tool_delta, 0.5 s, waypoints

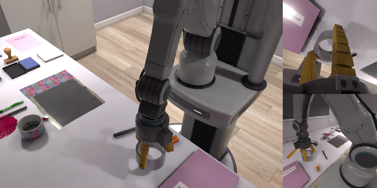R 30 601 431, 0 100 0, -99 0 -10, 85. Camera 675, 0 66 76, 100 0 0

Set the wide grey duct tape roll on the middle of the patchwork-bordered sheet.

R355627501500500500483
